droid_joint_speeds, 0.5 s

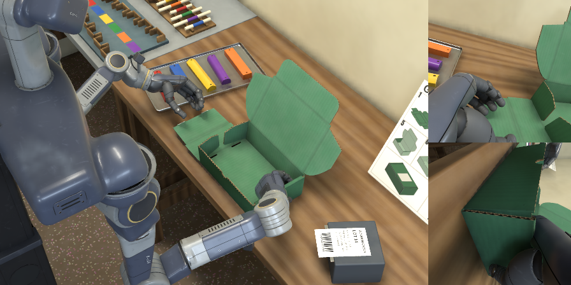R joints -11 6 24 95 50 -73 -124, 511 -141 24, 73 6 -68, -4 100 5, 3, tips 15 37 123, 18 55 123, 5 55 124, -12 55 121, -28 55 109. L joints 90 15 -65 94 73 -73 -1, 465 222 75, 9 -84 -54, -99 -10 0, 43, tips 15 -18 124, 21 -75 126, 4 -77 125, -12 -77 122, -27 -78 110. Torso joints 594. Base. Camera -173 -942 1259, 37 61 -70, 84 -54 -3

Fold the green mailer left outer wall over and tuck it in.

[0.03, 0.02, 0.03, -0.06, 0.13, -0.04, -0.03, 1.00, 0.000, 0.000, 0.000, 0.000, 0.000, 0.000, 0.000, 0.000, 0.000, 0.000, 0.000, 0.000, 0.000, 0.000, 0.000, 0.07, -0.20, 0.32, -0.05, -0.03, -0.22, -0.17, 0.59, -0.001, -0.001, -0.001, 0.000, -0.004, 0.001, 0.000, 0.006, 0.002, 0.000, 0.000, 0.000, 0.000, 0.000, 0.000, -0.001, 0.000, 0.000, 0.000]
